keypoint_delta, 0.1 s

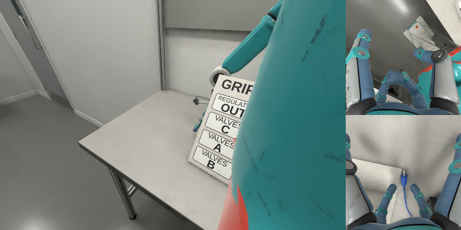R 180 387 455, 6 99 -12, 95 -1 33, 109, tips 0 -95 109, 95 0 109, 0 28 123, -28 0 123. L -311 -191 57, 0 100 0, 54 0 84, 50, tips 0 32 123, 73 0 123, 0 -32 123, 17 0 79. Base. Head -57 35. Camera 412, 0 58 81, 100 0 0

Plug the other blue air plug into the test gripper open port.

R503511501494500502504499500t500499499i500500501m500501500r499500500 L500500500498500496502500504t500500500m500500500r500500500 B500500500
